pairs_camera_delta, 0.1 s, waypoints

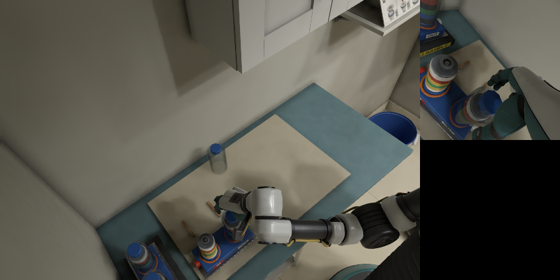R 70 235 988, 12 59 79, -80 -42 43, 81, tips 15 -1 125, 24 94 125, 7 94 126, -10 40 62, -22 40 57. Base. Camera 1965, -12 -59 -80

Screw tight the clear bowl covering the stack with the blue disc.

position x=+0 y=+0 z=+0 rotation rx=-3.1 ry=-15.4 rz=-20.7 grip=-1 thumb thumb_x=+0 thumb_y=+0 thumb_z=+0 index index_x=+1 index_y=+1 index_z=+0 middle middle_x=+0 middle_y=+1 middle_z=+0 ring ring_x=+0 ring_y=+0 ring_z=+2 little little_x=+0 little_y=+0 little_z=+1 | base forward=+0 left=+0 turn_left=+0.0
